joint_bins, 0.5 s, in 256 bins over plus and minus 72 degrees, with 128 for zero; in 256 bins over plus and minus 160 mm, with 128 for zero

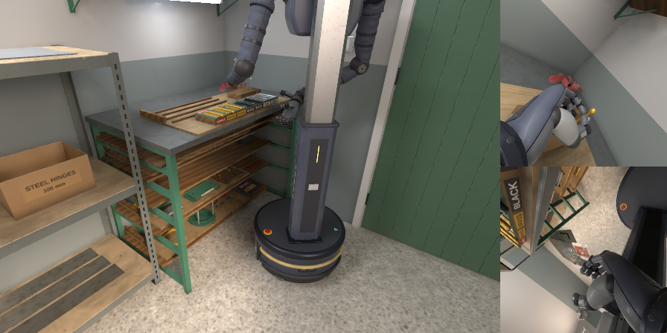R joints 14 9 -89 72 97 -56 64, 34 144 912, -81 52 26, -15 24 -96, 45, tips 15 17 124, 21 77 125, 4 77 125, -12 78 122, -27 80 109. L joints -14 17 7 85 132 -24 -33, 503 286 1006, 62 -77 -14, -78 -63 -1, 0, tips 18 -36 106, 20 -51 108, 6 -44 68, -10 -40 60, -21 -39 55. Torso joints 935. Base. Camera -1298 386 1314, 88 -6 -46, -7 -100 1

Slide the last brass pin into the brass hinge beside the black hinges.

128 128 128 128 128 128 128 120 128 128 128 128 128 128 128 128 128 128 128 128 128 128 128 112 189 84 172 117 192 152 0 128 125 127 129 131 126 128 128 125 128 127 126 128 127 126 128 128 128 128
